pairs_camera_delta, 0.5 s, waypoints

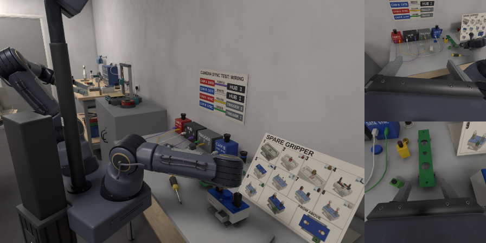R 82 250 1098, 63 53 57, 52 27 -81, 70. L -513 -166 1229, 87 35 35, 23 35 -91, 110. Base. Camera 1497, 0 -95 -30

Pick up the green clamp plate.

R: position x=+22 y=+41 z=+24 grip=-8 | L: position x=+0 y=+0 z=+0 | base forward=+0 left=+0 turn_left=+0.0
